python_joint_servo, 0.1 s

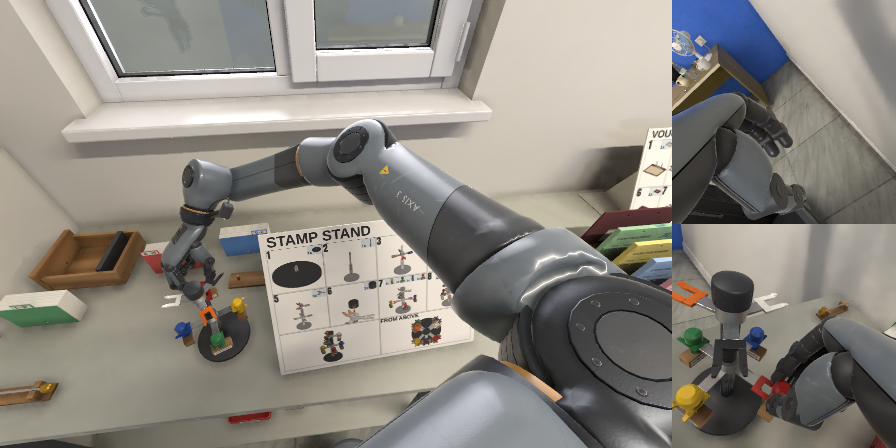R joints 87 26 -112 51 -18 67 101, 540 49 115, -32 -7 -94, -17 98 -1, 12, tips 17 31 124, 25 59 125, 6 60 124, -14 43 57. L joints 108 101 -116 100 -81 114 -14, 378 445 262, 0 0 -100, 91 -42 0, 42, tips 16 -18 123, 26 -76 124, 6 -76 124, -13 -40 67. Torso joints 621. Base. Camera 120 -40 627, 61 -35 -72, -49 -87 0
right.servo_j([1.523, 0.447, -1.953, 0.894, -0.320, 1.170, 1.763])
right.gripper.move(0.012)
right.move_thumb(0.017, 0.031, 0.124)
right.move_index(0.025, 0.059, 0.125)
right.move_middle(0.006, 0.060, 0.124)
right.move_ring(-0.014, 0.043, 0.057)
left.servo_j([1.891, 1.771, -2.029, 1.739, -1.418, 1.987, -0.241])
left.gripper.move(0.042)
left.move_thumb(0.016, -0.018, 0.123)
left.move_index(0.026, -0.076, 0.124)
left.move_middle(0.006, -0.076, 0.124)
left.move_ring(-0.013, -0.040, 0.067)
torso.move(0.621)
base.move(0.000, 0.000, 0.000)

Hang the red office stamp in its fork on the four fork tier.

right.servo_j([1.525, 0.456, -1.951, 0.916, -0.323, 1.159, 1.767])
right.gripper.move(0.000)
right.move_thumb(0.020, 0.042, 0.121)
right.move_index(0.024, 0.052, 0.123)
right.move_middle(0.006, 0.057, 0.123)
right.move_ring(-0.013, 0.042, 0.057)
left.move_index(0.026, -0.077, 0.124)
